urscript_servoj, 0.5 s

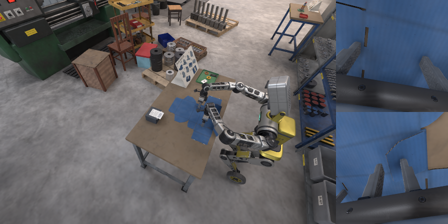R joints 103 -2 -111 33 126 -83 30, 590 -9 45, -1 22 -98, 3 -98 -22, 30. L joints 105 27 -105 85 104 -83 57, 494 117 15, 1 0 -100, 4 -100 0, 104. Torso joints 232. Base. Camera 469 917 1081, 27 -54 -79, -88 -47 2
servoj([1.7920, -0.0332, -1.9449, 0.5786, 2.2017, -1.4473, 0.5253]) # right
rq_move(186) # right
servoj([1.8303, 0.4779, -1.8304, 1.4868, 1.8101, -1.4536, 1.0011]) # left
rq_move(14) # left
set_torso([0.232])
set_base([0.000, 0.000, 0.0000])

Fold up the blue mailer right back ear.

servoj([1.7553, -0.0570, -1.9405, 0.5574, 2.1871, -1.4187, 0.5279]) # right
servoj([1.8063, 0.4726, -1.8441, 1.4806, 1.7984, -1.4360, 0.9890]) # left
set_base([0.000, 0.000, -0.0001])
